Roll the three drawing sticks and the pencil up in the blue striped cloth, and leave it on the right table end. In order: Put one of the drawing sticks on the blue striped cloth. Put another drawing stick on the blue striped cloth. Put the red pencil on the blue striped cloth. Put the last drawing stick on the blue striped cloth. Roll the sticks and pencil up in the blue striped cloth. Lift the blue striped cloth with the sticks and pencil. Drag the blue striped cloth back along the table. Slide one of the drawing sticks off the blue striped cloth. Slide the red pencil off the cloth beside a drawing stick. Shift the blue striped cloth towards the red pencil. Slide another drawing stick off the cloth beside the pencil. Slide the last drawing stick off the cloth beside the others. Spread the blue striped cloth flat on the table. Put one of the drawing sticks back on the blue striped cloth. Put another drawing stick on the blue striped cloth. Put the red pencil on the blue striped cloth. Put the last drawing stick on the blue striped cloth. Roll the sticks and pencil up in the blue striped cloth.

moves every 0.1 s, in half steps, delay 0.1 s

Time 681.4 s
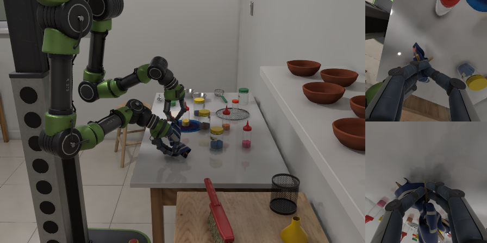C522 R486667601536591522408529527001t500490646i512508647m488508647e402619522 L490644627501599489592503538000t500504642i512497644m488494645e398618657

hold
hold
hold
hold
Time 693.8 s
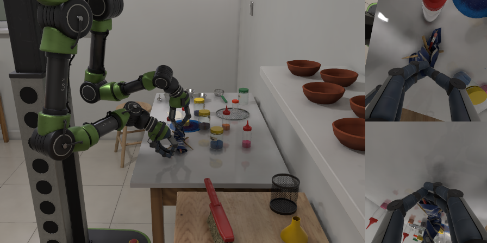C522 R485667595536591522408529527000t500495644i512504645m488504645e397618518 L495653632500600499592500538000t500504642i512497644m488494645e400619656

R497496497503498503500t500503499i500498499m500498499
R496492495505498506500t500497501i500504501m500504501
R496490493505498509500t500492502i500507502m500507502
R497488490506498511500i500507501m500507501
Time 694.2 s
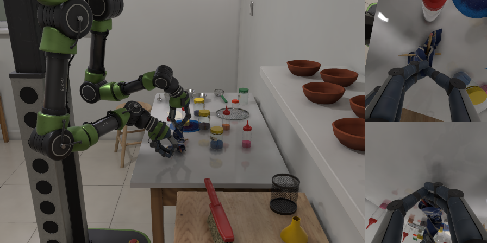C522 R484667594533591525408527527000t500494644i512505646m488505646e397618517 L495653632500600499592500538000t500504642i512497644m488494645e400619656

R497488490506498511500t500493501i500507501m500507501
R497486490506498511500m500504500
R495488488505496512500t500495500i500505500m500505500
R494490487505496512500
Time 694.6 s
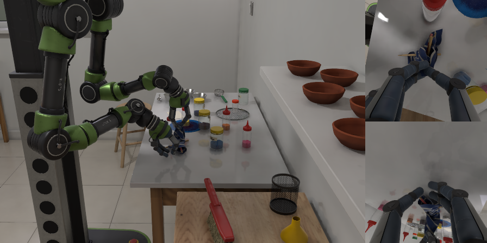C522 R484665592527592528406519527010t500486646i512513647m488513647e394617518 L495653632500600499592500538000t500504642i512497644m488494645e400619656

R494492487502496512500t500495500i500505500m500505500
R495496484500496513500m500504500
R495498481497496513500t500495500i500505500m500505500
R495500481497496513500m500504500
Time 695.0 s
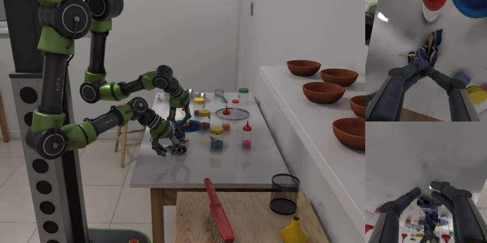C522 R483664590519594530404512525020t500481646i512518647m488518647e392617519 L495653632500600499592500538000t500504642i512497644m488494645e400619656

R493500482497496513500t500495500i500505500m500505500
R495498484497496513500
R494498487497496513500t500497500i500504500m500504500
R497498490498498510500t500497500i500503500m500503500
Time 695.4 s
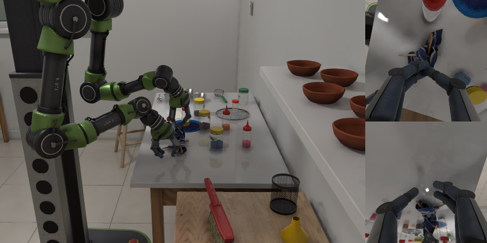C522 R482664587511595528403505522030t500476646i512522647m488522647e391617521 L495653632500600499592500538000t500504642i512497644m488494645e400619656

R496498493498498507500t500498500
R498498494
hold
hold
